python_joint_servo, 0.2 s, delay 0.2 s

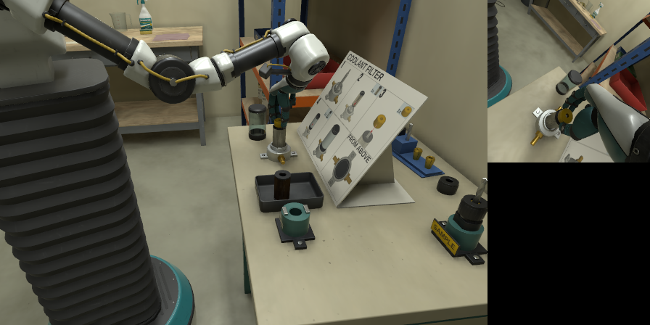R joints 46 11 62 47 -105 -79, 562 -226 118, 0 0 -100, 9 100 0, 27, tips 14 25 125, 24 66 126, 7 67 126, -10 40 66, -22 39 60. Torso joints 461. Base. Camera 109 -951 491, 36 78 -52, 90 -43 -2
arm.servo_j([0.799, 0.198, 1.075, 0.812, -1.824, -1.387])
arm.gripper.move(0.027)
arm.move_thumb(0.014, 0.025, 0.125)
arm.move_index(0.024, 0.066, 0.126)
arm.move_middle(0.007, 0.067, 0.126)
arm.move_ring(-0.010, 0.040, 0.066)
arm.move_little(-0.022, 0.039, 0.060)
torso.move(0.461)
base.move(0.000, 0.000, 0.000)

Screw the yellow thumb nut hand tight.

arm.servo_j([0.504, 0.168, 1.544, 0.546, -1.517, -0.582])
arm.gripper.move(0.010)
arm.move_thumb(0.017, 0.045, 0.118)
arm.move_index(0.022, 0.056, 0.123)
arm.move_middle(0.006, 0.057, 0.121)
arm.move_ring(-0.010, 0.040, 0.062)
arm.move_little(-0.020, 0.039, 0.055)
